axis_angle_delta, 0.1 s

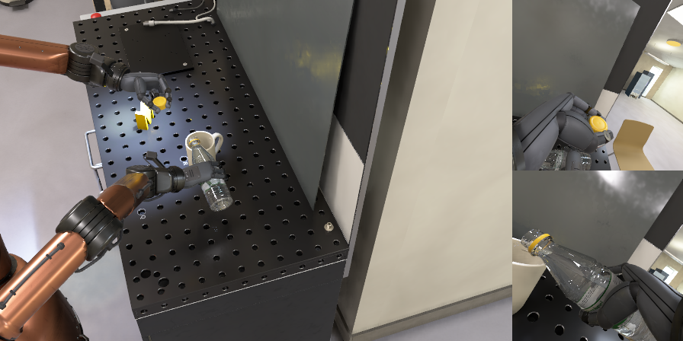R 599 261 89, 50 29 -82, 87 -16 48, 32, tips 10 11 103, 27 57 105, 3 54 106, -10 62 102. L 501 247 373, 24 -93 -29, -97 -25 0, 9, tips 12 -21 103, 14 -46 104, 5 -39 52, -8 -37 46. Camera 398 -735 1260, 20 63 -75, 95 -31 0

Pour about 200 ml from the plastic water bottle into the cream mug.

right position: -0.1 -0.3 0.3; rotation: -1.00 0.04 0.00 4.0; gripper: 1.8; thumb: 0.6 4.1 -1.3; index: -1.0 -2.7 -0.9; middle: 0.1 -1.6 -0.7; ring: 0.0 -0.5 -0.1
left position: 0.0 0.0 0.0; gripper: 0.0; thumb: 0.1 -2.7 -1.0; index: 0.4 2.1 -1.1; middle: 0.0 0.1 0.1; ring: 0.0 0.0 0.0
